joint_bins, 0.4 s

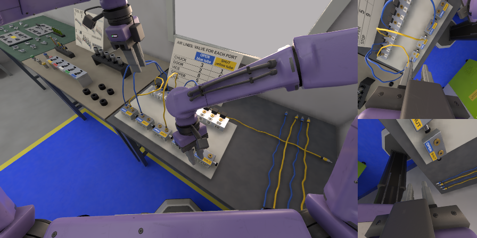R joints 146 9 49 118 1 -86 56, 288 -65 1043, -37 -22 -90, 51 -86 0, 24. L joints 149 13 37 71 13 -106 -45, 533 119 1239, -3 -12 -99, -96 28 0, 25. Torso joints 778. Base. Camera 124 -1 1486, 60 -2 -80, -3 -100 0

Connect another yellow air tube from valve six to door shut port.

128 128 128 128 128 128 128 66 127 128 129 127 129 127 127 68 128 132 128 94
